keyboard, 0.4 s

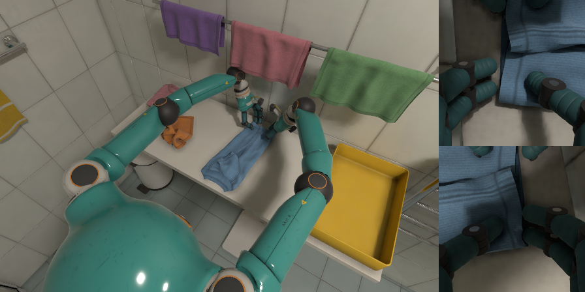R 193 787 671, -30 90 32, 66 -5 75, 18, tips 0 -17 144, 12 18 146, -12 17 145. L 132 787 722, 36 91 -23, -62 5 -78, 26, tips 0 22 145, 12 -21 147, -12 -21 146. Base. Camera 1667, -2 79 61, 100 2 0

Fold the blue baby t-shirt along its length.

R> a2 s2 x13 thumb 0 9 -3 index 0 -7 -2 middle 0 -7 -2 L> a2 s3 x23 thumb 0 -13 -4 index 0 9 -3 middle 0 9 -3
